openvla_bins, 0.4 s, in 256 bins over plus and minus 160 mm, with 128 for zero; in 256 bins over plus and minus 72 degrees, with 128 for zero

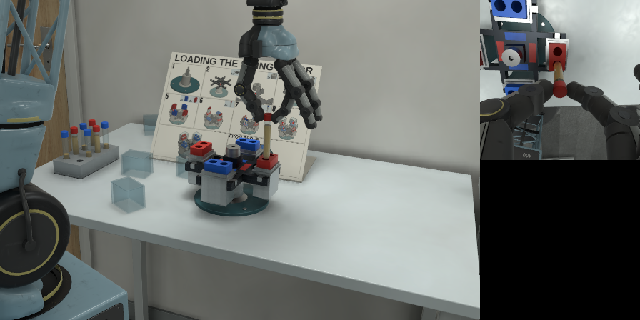R 58 -98 1085, 2 94 34, 92 12 -37, 13, tips 0 -20 176, 30 95 176, 0 17 178, -30 99 175. Base. Camera 514, 3 -93 -36

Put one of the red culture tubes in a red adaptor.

128 135 131 129 128 128 1 128 128 128 128 128 128 128 128 128 128 128 128 128 128 128
